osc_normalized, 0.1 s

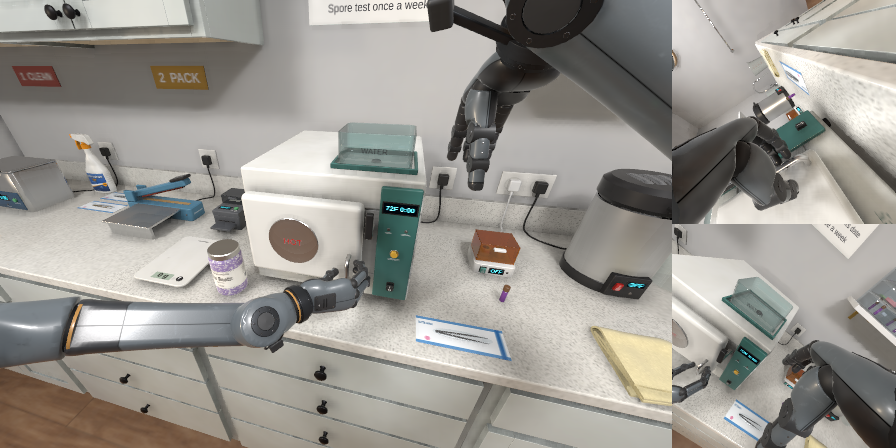R 523 -64 1323, 0 0 -100, 100 0 0, 96, tips 17 -13 122, 29 106 124, 6 107 125, -18 107 121. L 586 113 1041, 99 3 -13, -3 100 0, 29, tips 16 -24 123, 26 -70 124, 6 -70 124, -15 -70 121. Camera 139 22 1434, 84 21 -50, 24 -97 0

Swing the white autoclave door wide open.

[0.000, 0.000, 0.000, 0.000, 0.000, 0.000, -1.00, 0.000, 0.000, 0.000, 0.000, 0.000, 0.000, 0.000, 0.000, 0.000, 0.000, 0.000, 0.000, 0.009, -0.003, -0.008, 0.000, 0.000, 0.000, 0.39, 0.000, 0.000, 0.000, 0.000, 0.000, 0.000, 0.000, 0.000, 0.000, 0.000, 0.000, 0.000]
